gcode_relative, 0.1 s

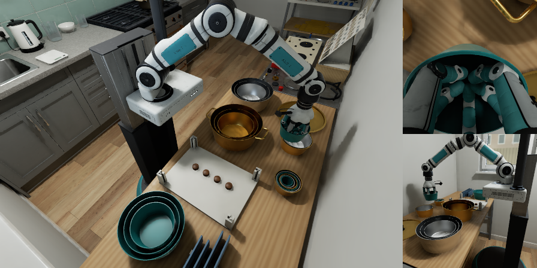R 631 267 152, 0 0 -100, 16 99 0, 6, tips 0 -18 145, 11 -5 140, 5 5 139, -6 5 139, -15 -3 142. Base. Camera 706 -472 835, -43 52 -74, 79 61 -3

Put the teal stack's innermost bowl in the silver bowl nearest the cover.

G91 G1 X6.4 Y18.0 Z-11.1 A0.0 B0.0 C0.0 S35.3
